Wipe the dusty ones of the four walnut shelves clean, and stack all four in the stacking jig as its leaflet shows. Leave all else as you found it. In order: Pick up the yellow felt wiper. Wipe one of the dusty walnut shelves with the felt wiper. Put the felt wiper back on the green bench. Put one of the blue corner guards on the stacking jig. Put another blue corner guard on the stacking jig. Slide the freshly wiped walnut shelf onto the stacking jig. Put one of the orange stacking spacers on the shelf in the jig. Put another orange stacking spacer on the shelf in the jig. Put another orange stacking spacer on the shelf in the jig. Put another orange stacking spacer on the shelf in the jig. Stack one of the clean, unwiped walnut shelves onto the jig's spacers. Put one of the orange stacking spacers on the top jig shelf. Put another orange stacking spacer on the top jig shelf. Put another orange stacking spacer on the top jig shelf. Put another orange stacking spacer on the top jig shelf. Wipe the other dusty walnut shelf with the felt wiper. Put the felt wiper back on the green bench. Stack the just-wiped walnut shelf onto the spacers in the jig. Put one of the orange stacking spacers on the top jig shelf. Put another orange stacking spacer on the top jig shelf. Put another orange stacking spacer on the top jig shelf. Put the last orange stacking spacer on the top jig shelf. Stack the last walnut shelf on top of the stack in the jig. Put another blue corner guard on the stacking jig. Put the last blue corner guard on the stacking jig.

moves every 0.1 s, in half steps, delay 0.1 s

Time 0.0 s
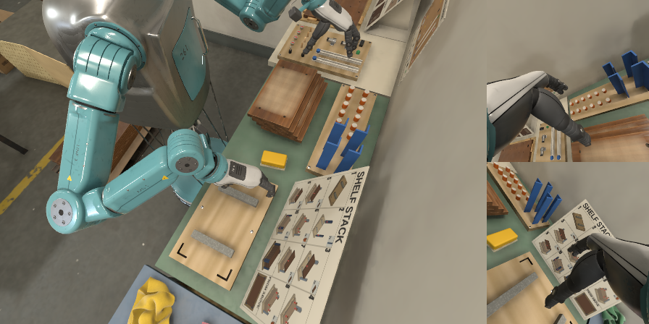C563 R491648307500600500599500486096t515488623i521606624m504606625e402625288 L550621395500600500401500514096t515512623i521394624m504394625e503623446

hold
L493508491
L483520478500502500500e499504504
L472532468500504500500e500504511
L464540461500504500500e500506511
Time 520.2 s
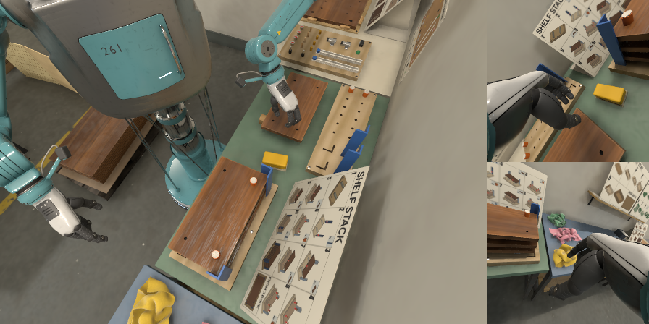C563 R400646286524597508542497409050t515502624i515591626m506543574e322623345 L524663373503600503427500569035t514478624i524428625m506429626e542585445

L574518564499478502500
L573516566499476502500
L573518566499476502500
L572520564497476501500
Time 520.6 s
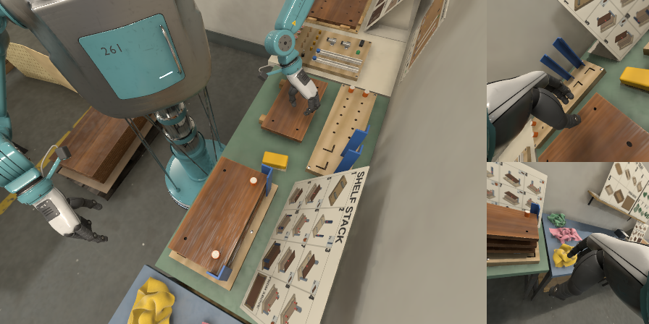C563 R400646286524597508542497409050t515502624i515591626m506543574e322623345 L538666385502600502418500557035t514478624i524428625m506429626e544572447

L572522564498478499500
L572522564500478500500
L571522566499476502500
L571524566499476502500
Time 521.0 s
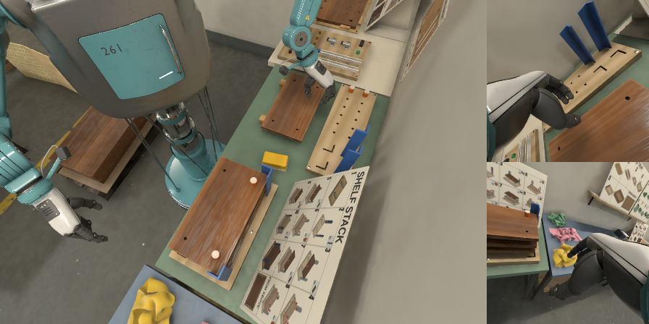C563 R400646286524597508542497409050t515502624i515591626m506543574e322623345 L555671400500600501409500541035t514478624i524428625m506429626e544562447

L573522566500478500500
L575520563498478499500
L579518556498480499500
L572516542500486500500
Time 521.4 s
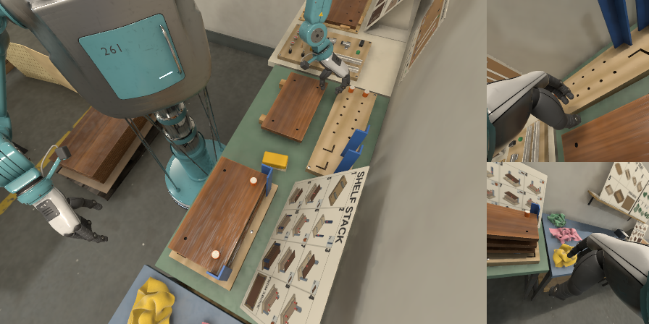C563 R400646286524597508542497409050t515502624i515591626m506543574e322623345 L570675412500600500404500527035t514478624i524428625m506429626e544561447

L543510523500492500500
hold
hold
hold
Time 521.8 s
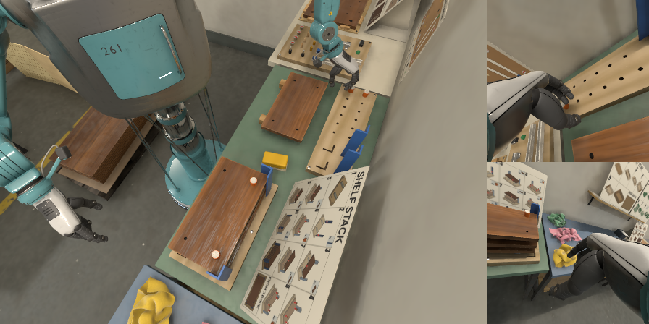C563 R400646285524597508542497409050t515502624i515591626m506543574e322623345 L577677416499600500402499522035t514478624i524428625m506429626e544563447

hold
L525506512500498500500t501501500i500499500m500499500
L550512525500494500500
L561514530500494500500
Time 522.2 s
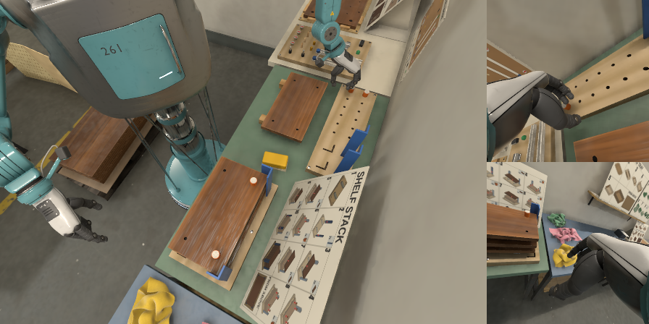C563 R400646285524597508542497409050t515502624i515591626m506543574e322623345 L582678419499600500402500520036t515479624i524428625m506428626e544564448

L560514529501494498500
L551522524501494498500
L536530518
L518530509500498500500
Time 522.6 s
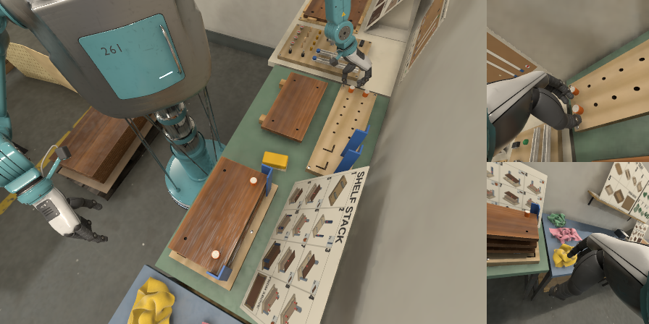C563 R400646285524597508542497409050t515502624i515591626m506543574e322623345 L592682424500600500401500517036t515479624i524427625m506428626e543569448

L505526504
L498522499
L498518499
L498514499
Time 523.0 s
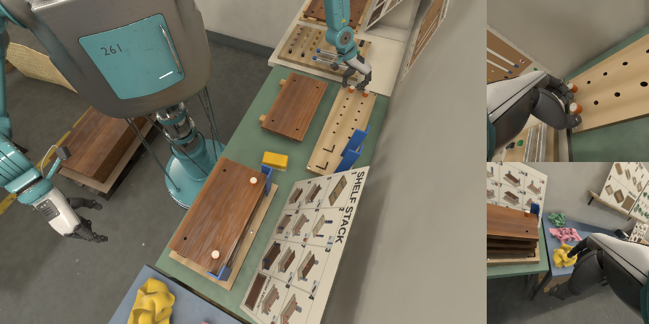C563 R400646285524597508542497409050t515502624i515591626m506543574e322623345 L593688424500600500401500516036t515479624i524427625m506428626e543576448

L502510501
hold
hold
hold
